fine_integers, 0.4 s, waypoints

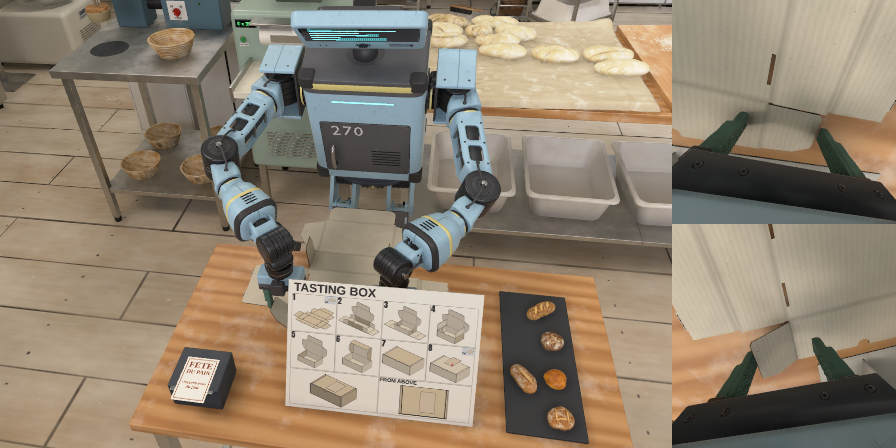R 586 -142 54, 1 4 -100, 1 100 4, 76. L 586 137 17, 1 4 -100, -1 100 4, 96. Base. Camera 1544 197 1164, -75 -15 -64, -17 98 -4
58563,-14231,5393,174,31357,610,7571,58565,13719,1709,-84,31355,598,9621,0,0,0

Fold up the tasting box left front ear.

58571,-9600,6899,60,31274,2912,4420,58503,13583,1280,-2,31404,664,9673,-6,33,3
